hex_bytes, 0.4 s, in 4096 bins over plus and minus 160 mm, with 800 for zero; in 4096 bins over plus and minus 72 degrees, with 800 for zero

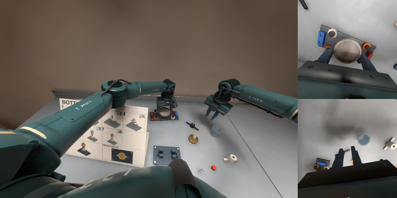R 359 457 372, 1 100 0, 54 -1 -84, 24. L 107 512 460, 0 100 0, -98 0 -20, 77. Base. Head 15 41. Camera 567, 0 66 75, 100 0 0

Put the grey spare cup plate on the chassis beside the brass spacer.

800800800800800800C868057FA8027F5803D1061A800800800800800
